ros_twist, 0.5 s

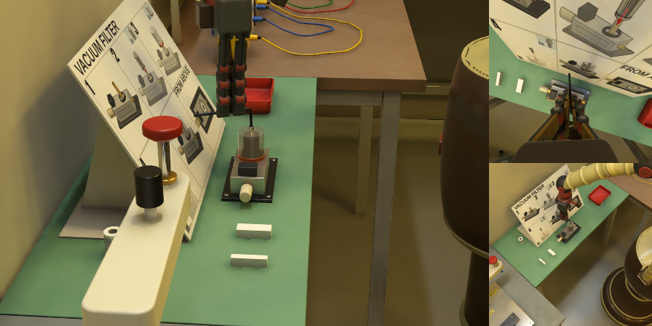R 503 344 133, -1 4 -100, 57 -82 -3, 3. Camera 76 1458 616, 31 -84 -44, -94 -33 -1

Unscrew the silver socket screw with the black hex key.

twist: {linear: {x: -0.018, y: 0.017, z: -0.001}, angular: {x: -0.01, y: -0.01, z: 0.70}}
gripper: {position: 0.000}
